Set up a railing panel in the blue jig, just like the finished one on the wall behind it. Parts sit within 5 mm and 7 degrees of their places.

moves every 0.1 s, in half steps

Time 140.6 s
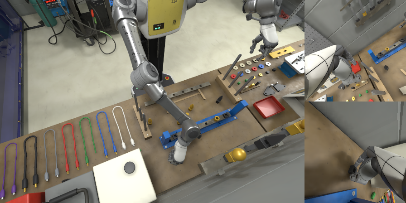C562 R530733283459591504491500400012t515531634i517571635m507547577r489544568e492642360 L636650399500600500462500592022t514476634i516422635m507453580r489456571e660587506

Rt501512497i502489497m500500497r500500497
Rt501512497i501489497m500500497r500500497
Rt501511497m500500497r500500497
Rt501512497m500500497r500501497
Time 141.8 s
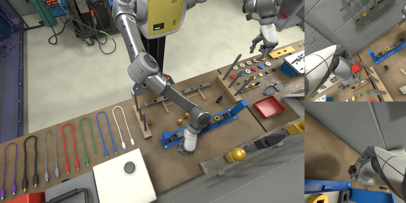C562 R542715295459591500499500400012t515531634i516571635m507548568r489547560e491626357 L636650399500600500462500592022t514476634i516422635m507453580r489456571e660587506

R568456563502484500500t501512497
R568462567500484500500t501512497e534474510
R569468569500482500500t501512497e537474514
R569474569502478502500t501512497e539480516
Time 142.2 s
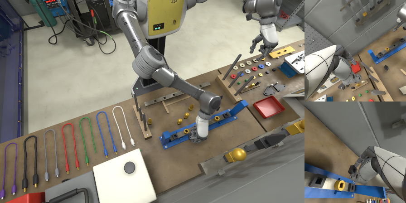C562 R558708309460591494512499401012t515531634i516571635m507548568r489547560e497619358 L636650399500600500462500592022t514476634i516422635m507453580r489456571e660587506

R571482569502476500500t501512497e542490517
R571496569502476500500t501512497e539502516
R569510569500476500500t501512497e546512520
R561524560500478500500t501512497e547522522
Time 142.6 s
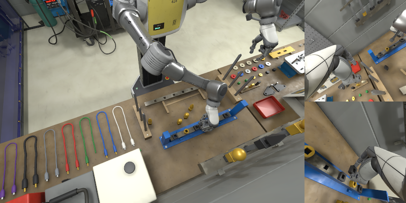C562 R574709323461591487530500405012t515531634i516571635m507548568r489547560e505618362 L636650399500600500462500592022t514476634i516422635m507453580r489456571e660587506

R553532550500484500500t501512497
R541534540502490498500t501512497
R531532529502492498500t501512497
R520528521t501512497
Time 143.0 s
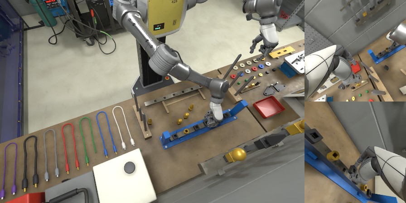C562 R583716330462591485538501407012t515531634i516571635m507548568r489547560e513624366 L636650399500600500462500592022t514476634i516422635m507453580r489456571e660587506

R513520514t501512497
R505508507498498498500t501512497
Rt501512497
Rt501512497
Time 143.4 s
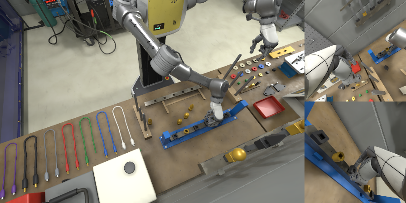C562 R585718332462591484539500408012t515531634i516571635m507548568r489547560e515627368 L636650399500600500462500592022t514476634i516422635m507453580r489456571e660587506

Rt500512497
Rt500512497
Rt500512497
Rt500512497
R498500502502502500500t500512497
R498504502t500512497
